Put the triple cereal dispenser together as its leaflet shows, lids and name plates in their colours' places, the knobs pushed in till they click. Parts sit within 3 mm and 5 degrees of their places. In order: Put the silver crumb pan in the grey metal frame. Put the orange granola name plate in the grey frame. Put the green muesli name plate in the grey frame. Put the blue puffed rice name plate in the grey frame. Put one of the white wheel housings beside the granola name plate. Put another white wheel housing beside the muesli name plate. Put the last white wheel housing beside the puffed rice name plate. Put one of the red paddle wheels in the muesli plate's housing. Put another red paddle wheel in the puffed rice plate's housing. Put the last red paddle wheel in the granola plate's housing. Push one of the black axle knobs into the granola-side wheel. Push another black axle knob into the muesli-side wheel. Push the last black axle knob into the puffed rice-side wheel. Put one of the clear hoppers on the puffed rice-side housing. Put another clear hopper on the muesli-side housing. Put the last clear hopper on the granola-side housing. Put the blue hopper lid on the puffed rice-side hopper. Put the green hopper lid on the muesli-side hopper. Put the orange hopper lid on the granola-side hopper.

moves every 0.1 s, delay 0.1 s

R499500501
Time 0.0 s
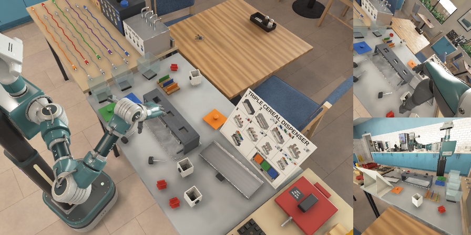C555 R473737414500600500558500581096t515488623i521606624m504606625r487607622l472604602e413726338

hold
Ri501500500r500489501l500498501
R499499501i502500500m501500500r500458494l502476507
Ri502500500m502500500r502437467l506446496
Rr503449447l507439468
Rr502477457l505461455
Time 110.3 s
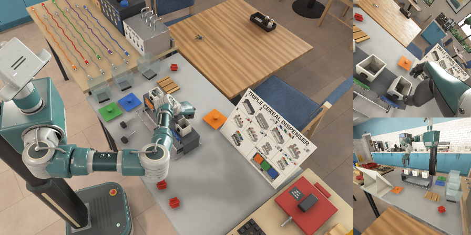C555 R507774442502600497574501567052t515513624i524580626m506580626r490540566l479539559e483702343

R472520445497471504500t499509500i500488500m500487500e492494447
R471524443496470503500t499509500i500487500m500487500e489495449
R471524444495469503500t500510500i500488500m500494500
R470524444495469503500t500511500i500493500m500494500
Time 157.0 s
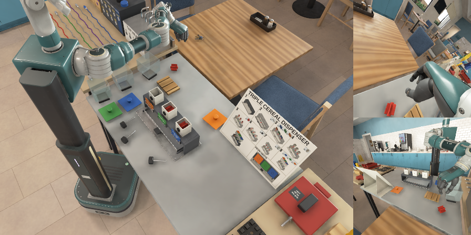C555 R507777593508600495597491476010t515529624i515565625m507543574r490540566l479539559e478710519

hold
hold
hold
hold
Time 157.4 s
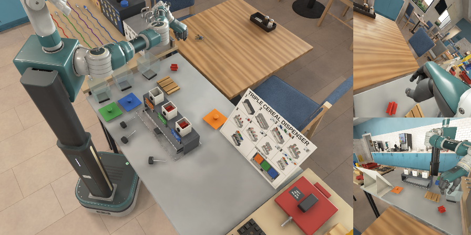C555 R506776592509600495597491476010t515529624i515565625m507543574r490540566l479539559e478710519

hold
hold
hold
R498501498500497500500t500504500i500497500
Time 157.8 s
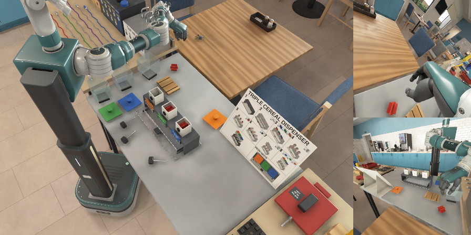C555 R506777593508600495597491476010t515529624i515565625m507543574r490540566l479539559e478710519

R497504498500493501500t500505500i500496500
R496508497501487502500i500495500
R495510497501482503500t500503499i500496499
R494513496501477504500t500501500i500498500
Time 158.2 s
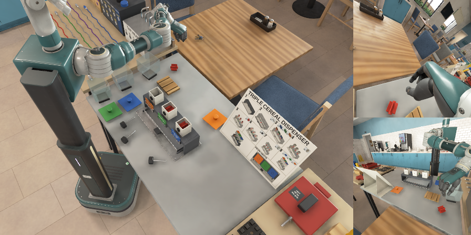C555 R505780592507600497599493492003t515534624i516560625m507544574r490540566l479539559e483711514

R492516496500473505500t500503499i500497499
R492518496500470505500m500500498r500500498l500500498
R492519496500469505500t500499500i500499500m499500501r500500501l500499500e517501478
R492519496499469505500t500501500i500498500m500500499r500500499l500500499
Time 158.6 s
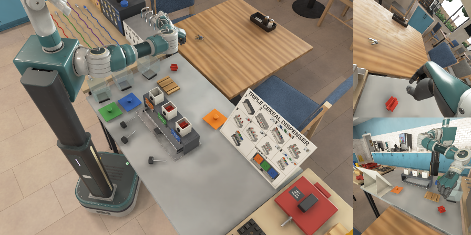C555 R503787591501600498595500531000t515536623i516557625m506544573r490540565l479539558e491712505

R492519496498469505500m500500498r500501498l500501498
R492519496498469505500t500499501i500502501m500500501r500500501l500500501
R492519496498469505500
R493519496497469504500r500500502l500500502
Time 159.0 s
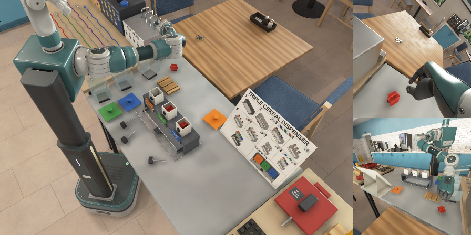C555 R500795590496600494573507568001t515535624i516558626m506543574r490540566l478539559e495713498

R492519497497470503500
R493518497497471503500e499504501
R492518497497472503500
R493516498497476502500
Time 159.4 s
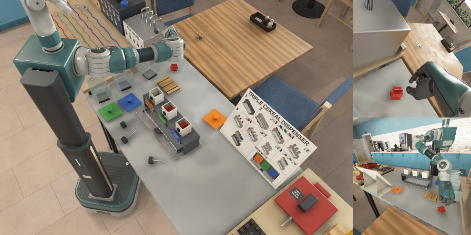C555 R497803589495599487540514591002t515534625i516559626m506543574r490540566l478539560e495714497

R494514497497480501500
R496510498498486501500
R496507498499490500500
R497505498500494500500
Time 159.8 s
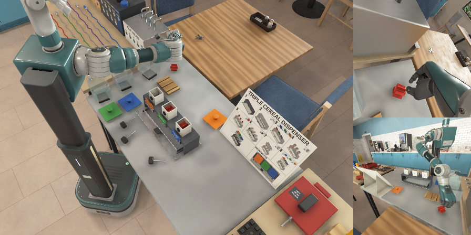C555 R496808588497599483519517597002t515534625i516559626m506543574r490540566l478539560e494717498

R497504498500497500500
hold
hold
R499499499
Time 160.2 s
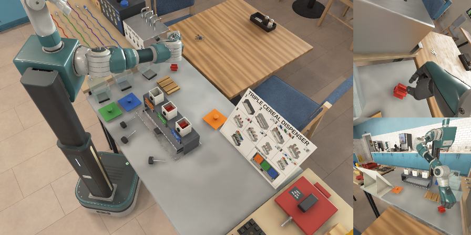C555 R495809588497599483517517597002t515534625i516559626m506543574r490540566l478539560e493718498

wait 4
R498499498
hold
hold
hold
R499508498
R499517497499499500500
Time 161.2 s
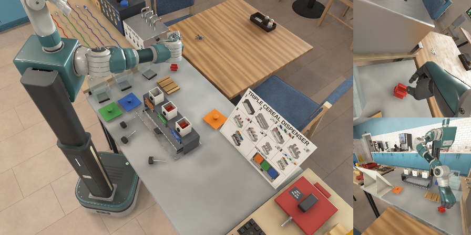C555 R495809588497599483517517597002t515534625i516559626m506543574r490540566l478539560e493719499

R498522496
R498519497
R498516496
R498514496
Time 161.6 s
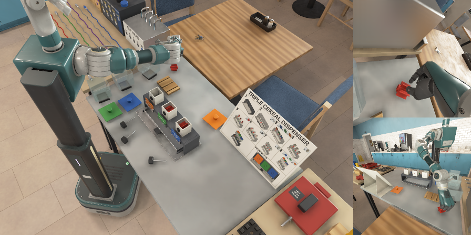C555 R495817587497598482516518597002t515534625i516559626m506543574r490540566l478539560e491723500

R498508497
R499503498
hold
Rt500504500i500496500
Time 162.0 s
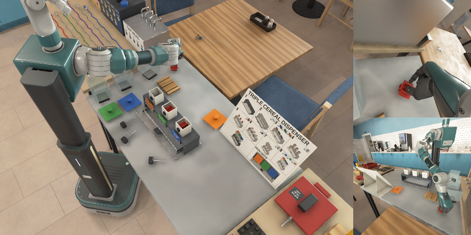C555 R495821586497598482516518597002t515534625i516559626m506543574r490540566l478539560e490725500

Rt500506500i500494500
Rt500506500i501493500
Rt500506500i501494499
Rt500503498i501495498
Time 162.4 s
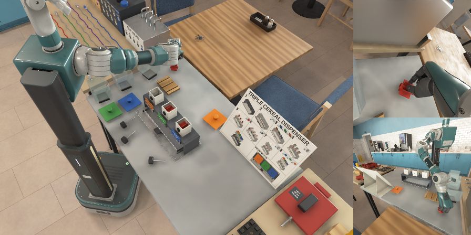C555 R495821586497598482516518597000t515538625i516554626m506543574r490540566l478539560e490725500

Rt501505498i501495498m500500497r500500497l501500498
hold
Ri500499499m500500497r500500497l501500497
Rm500500497r500500497
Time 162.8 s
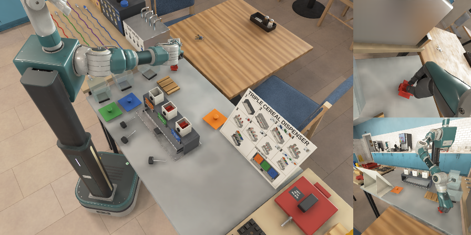C555 R495821586497598482516518597000t515536625i517551625m506544571r490540563l479539557e490725500

hold
Rm500500498r500501498l500501499
hold
R498495499
R498486499
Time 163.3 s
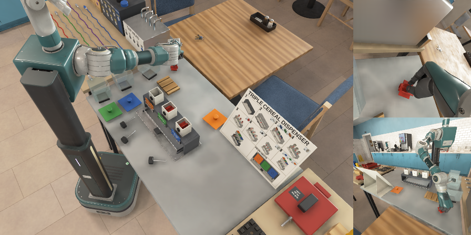C555 R495821586497598482516518597000t515536625i517551625m506544569r490541561l479540555e490725500

R499474499e509484495
R499463498e513478492
R498456498e514476489
R498454499e512478488
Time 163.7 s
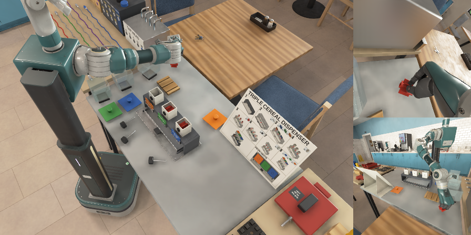C555 R495810586498598482516518597000t515536625i517550625m506544569r490541561l479540555e495717497

R498453499500500500500e510479490
R498453500
R499454499
R499455499
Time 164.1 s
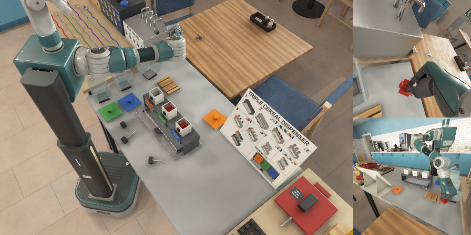C555 R495792586498598483516517597000t515536625i517550625m506544569r490541561l479540555e499709492

R499461499
R498470499
R498482499
R499491499
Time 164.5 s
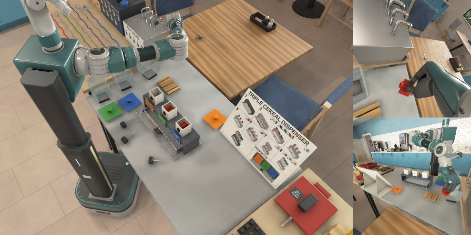C555 R495779586498598483516517597000t515536625i517550625m506544569r490541561l479540555e500705490

hold
hold
B499501500
B493507500
B483518500
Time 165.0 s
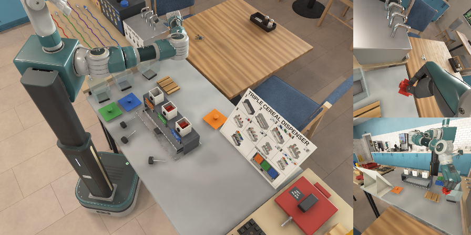C555 R495777586498598482516518597000t515536625i517550625m506544569r490541561l479540555e500704489

B472528499
B467533499
B470530499
B480520500
